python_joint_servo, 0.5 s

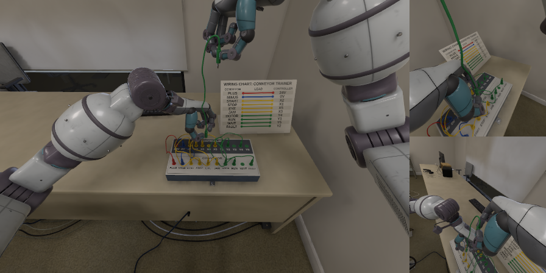R joints 98 31 -29 115 84 -99 38, 616 -33 504, -19 29 -94, 77 64 4, 0, tips 23 43 133, 27 68 136, 9 56 78. L joints 79 39 -46 122 68 -76 38, 615 -5 247, -21 -30 -93, -81 58 -1, 12, tips 24 -35 133, 26 -81 136, 8 -54 93. Torso joints 415. Base. Head 0 45. Camera 225 0 629, 71 0 -71, 0 -100 0
right.servo_j([1.704, 0.534, -0.509, 2.013, 1.463, -1.726, 0.661])
right.gripper.move(0.000)
right.move_thumb(0.023, 0.043, 0.133)
right.move_index(0.027, 0.068, 0.136)
right.move_middle(0.009, 0.056, 0.078)
left.servo_j([1.384, 0.686, -0.802, 2.135, 1.179, -1.321, 0.658])
left.gripper.move(0.012)
left.move_thumb(0.024, -0.035, 0.133)
left.move_index(0.026, -0.081, 0.136)
left.move_middle(0.008, -0.054, 0.093)
torso.move(0.415)
base.move(0.000, 0.000, 0.000)
head.move(-0.001, 0.787)

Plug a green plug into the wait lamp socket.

right.move_thumb(0.027, 0.055, 0.128)
right.move_index(0.030, 0.056, 0.129)
left.servo_j([1.386, 0.682, -0.803, 2.138, 1.176, -1.324, 0.665])
left.move_index(0.026, -0.081, 0.135)
